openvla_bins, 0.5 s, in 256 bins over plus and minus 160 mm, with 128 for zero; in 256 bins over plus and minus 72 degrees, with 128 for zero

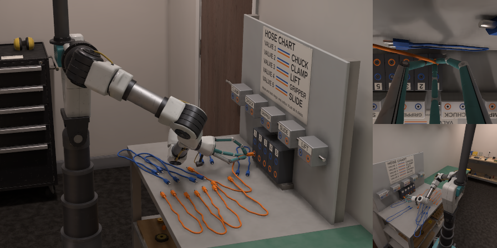R 230 125 2488, 90 24 37, -8 -74 66, 5, tips 0 -9 200, 8 4 200, -8 4 200. Base. Camera 1025, 1 -94 -34

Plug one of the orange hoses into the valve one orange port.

128 128 128 128 128 128 3 128 128 128 128 128 128 134 126 126 128 128 128
